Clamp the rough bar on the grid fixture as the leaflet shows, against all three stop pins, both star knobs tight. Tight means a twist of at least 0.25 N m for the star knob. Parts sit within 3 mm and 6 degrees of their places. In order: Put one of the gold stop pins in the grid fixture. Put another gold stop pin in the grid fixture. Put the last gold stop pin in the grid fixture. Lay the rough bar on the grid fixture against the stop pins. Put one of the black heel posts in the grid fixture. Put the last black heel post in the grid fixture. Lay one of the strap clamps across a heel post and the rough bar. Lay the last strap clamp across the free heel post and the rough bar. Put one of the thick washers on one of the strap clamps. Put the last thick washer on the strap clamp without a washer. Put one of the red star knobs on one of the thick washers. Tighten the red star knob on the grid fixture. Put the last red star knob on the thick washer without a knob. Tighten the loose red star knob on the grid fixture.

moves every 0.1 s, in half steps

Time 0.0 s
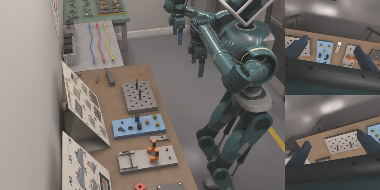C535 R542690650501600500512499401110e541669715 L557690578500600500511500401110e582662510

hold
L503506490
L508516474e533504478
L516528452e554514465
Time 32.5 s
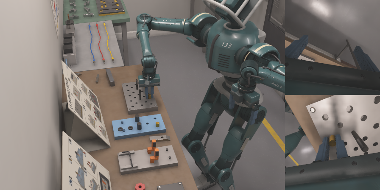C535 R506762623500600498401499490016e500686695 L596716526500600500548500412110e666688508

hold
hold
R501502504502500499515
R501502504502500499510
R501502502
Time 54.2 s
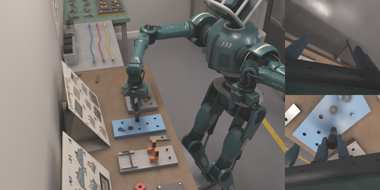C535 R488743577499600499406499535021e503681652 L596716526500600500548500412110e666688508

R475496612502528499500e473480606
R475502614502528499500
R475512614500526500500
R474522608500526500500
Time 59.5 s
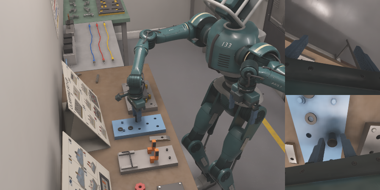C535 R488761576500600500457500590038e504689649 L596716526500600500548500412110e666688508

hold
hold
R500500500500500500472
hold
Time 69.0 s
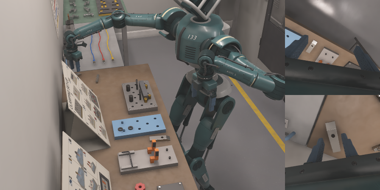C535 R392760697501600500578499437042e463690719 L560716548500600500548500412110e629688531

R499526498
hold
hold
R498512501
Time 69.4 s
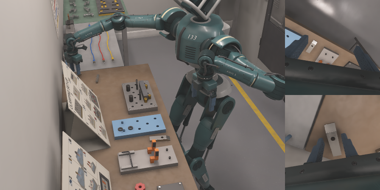C535 R392764697501600500578499437042e463692718 L560716548500600500548500412110e629688531

R496524501
R497530499
R500524500
R502516499
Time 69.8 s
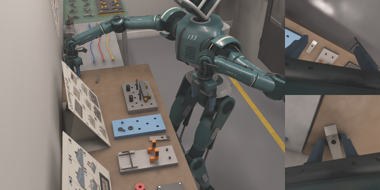C535 R392769697502600500578499437042e463695716 L560716548500600500548500412110e629688531

hold
R500500500
R500498500501500502472
hold
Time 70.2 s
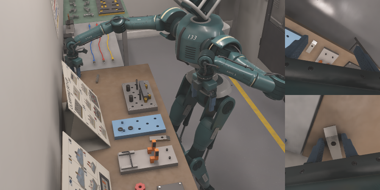C535 R392770697501600500578499437039e463695716 L560716548500600500548500412110e629688531

R500500500
hold
hold
hold
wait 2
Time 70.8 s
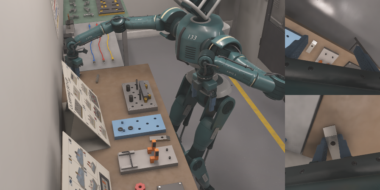C535 R392769697501600500578500437025e463695716 L560716548500600500548500412110e629688531

R501476502
R503450501500496500500
R507418496500486500500
R517400488499472498500
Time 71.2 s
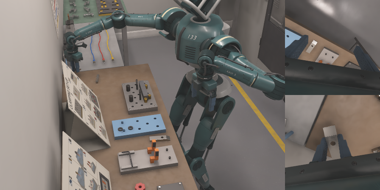C535 R393757696501600501582500443025e463690720 L560716549500600500548500412110e629688531

R530398481500446500500
R542412475500424500500e516448541
R554430471500408500500
R561444467499402498500
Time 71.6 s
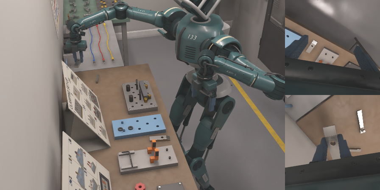C535 R402740690500600501600500497025e467680728 L560716548500600500548500412110e629688531

R562456464499400498500
R560464465499400498500
R559474467498400501500
R557482468498400501500
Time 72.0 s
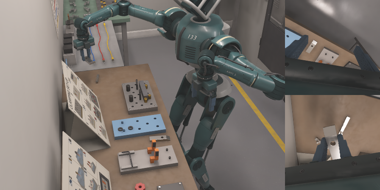C535 R415734682499600501576500565025e470677735 L560716548500600500548500412110e629688531

R557488468499400498500e510494516
R557492468499400498500e505494509
R559496467500398500500e505498509
R559500469500398500500e504498507
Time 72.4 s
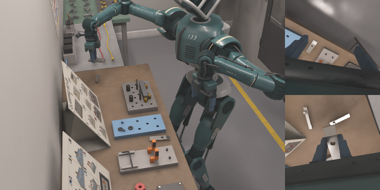C535 R428733674499600501511499599025e471677737 L560716549500600500548500412110e629688531

R557500468499400498500
R557500468499400498500
R557502468500400500500
R558502465500400500500
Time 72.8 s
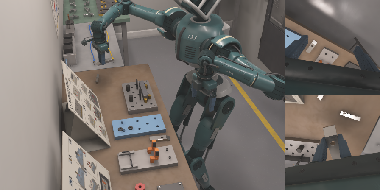C535 R441733667498600500441499581025e472677737 L560716548500600500548500412110e629688531

R556502466499400498500
R557504468499400498500e494498489
R557504468500400500500e494496487
R559506469500400500500e493498485
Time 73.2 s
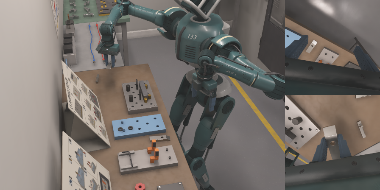C535 R454734661499600499402499519025e470677735 L560716549500600500548500412110e629687531

R560506471500400500500e493500485
R558506472500400500500e492500482
R555508469500398500500e490498476
R554510467500400500500e488500470
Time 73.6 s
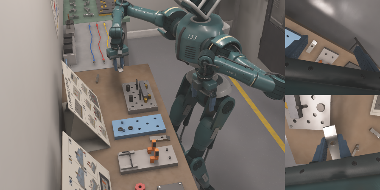C535 R466736656500600498415499448025e468677731 L560716549500600500548500412110e629687531

R554508467502400499500e486502465
R554506467500400500500e488496464
R559508467500400500500
R561508469500400500500
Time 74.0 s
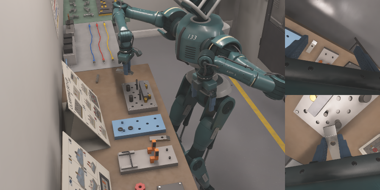C535 R477738649500600499472499404025e465677723 L560716549500600500548500412110e629688531

R557510470502402499500
R551510470500410500500
R538510476500432500500
R525508485500454500500e496498476
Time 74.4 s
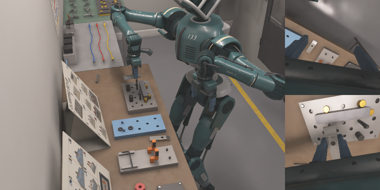C535 R486740644501600500530500405025e463678714 L560716548500600500548500412110e629687531

R513506494500478500500
hold
hold
hold
R500498500500500500500 B500503495
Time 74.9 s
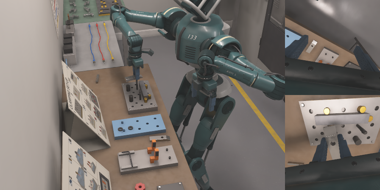C535 R487741643501600500536499407025e463678712 L560716548500600500548500412110e629688531

B502509482
B505517464
B508524451
B509526447
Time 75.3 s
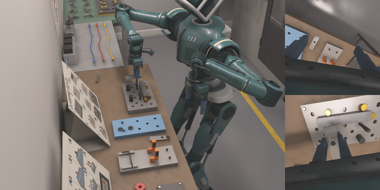C535 R487741645501600500525499403025e470678716 L549716543500600500538500407110e619688520

B508523453
B505516466
B502507485
hold
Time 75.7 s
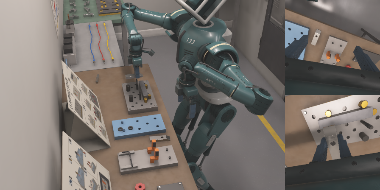C535 R488741647501600500517500401025e478678719 L541716540500600500530500405110e606688509

hold
hold
hold
hold
R503500501
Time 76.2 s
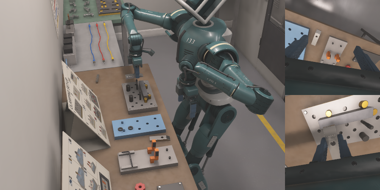C535 R488741647501600500518500402025e477678719 L542716540500600500530500405110e606688510

R503504503
R503514503
R501520502
R498514501
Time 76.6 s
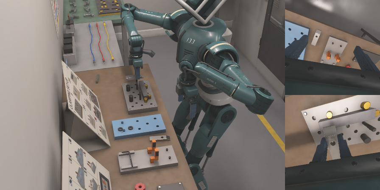C535 R488744647501600500518499402025e477679719 L542716540500600500530500405110e606688510

hold
hold
hold
R502502499
R501506497
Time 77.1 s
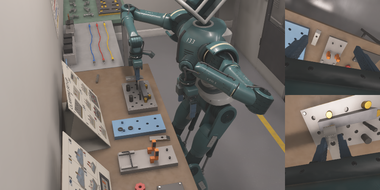C535 R488745647501600500517499402025e477680719 L542716540500600500530500405110e606688510

R501506497
R499508498500502500500
R500516500
R500524500
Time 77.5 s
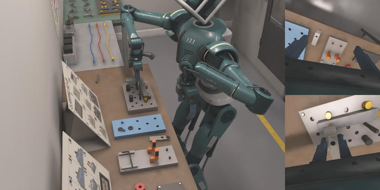C535 R488747647501600500517500401025e477681719 L542716540500600500530500405110e606688510

R500528500
R499528498
R499520498
R500510500
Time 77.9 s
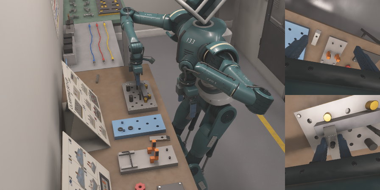C535 R488753647501600500517500401025e476684718 L542716540500600500530500405110e606688510

hold
R500500500
hold
hold
R500500500500500500515
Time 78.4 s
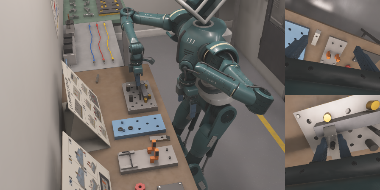C535 R488754647501600500517500401025e476685718 L542716540500600500530500405110e606688510

R500500500500500500510
hold
hold
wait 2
R501476502 L487518506500504500460
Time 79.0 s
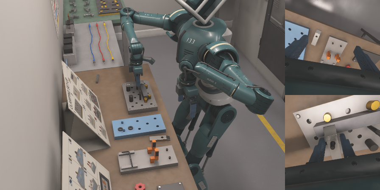C535 R488754647501600500517500401035e476685718 L542716540500600500530500405110e606688510

R501450504 L471536514500508500460
R501436504 L453554522500514500460
R503432508e509462514 L439568527500518500460
R501430529e519462536 L435578526500518500460
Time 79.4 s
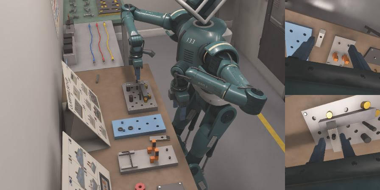C535 R489741648501600500517499401035e478678720 L533726544500600500521500402077e598686508

R500430555 L439582525501518502465
R499436583 L448588526501516502500
R498446600 L453594524501514502500
R497456609 L464598519501510502500
